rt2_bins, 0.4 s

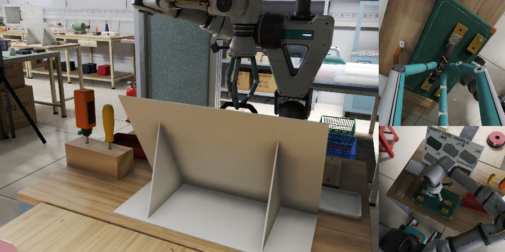R 392 -93 945, 0 0 -100, -100 -5 0, 10, tips 0 -18 199, 9 6 196, -2 6 198. Camera 1371 243 1222, -84 -43 -32, -46 89 1

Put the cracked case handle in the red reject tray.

0 128 128 135 128 128 128 255 128 128 128 128 128 128 127 127 129
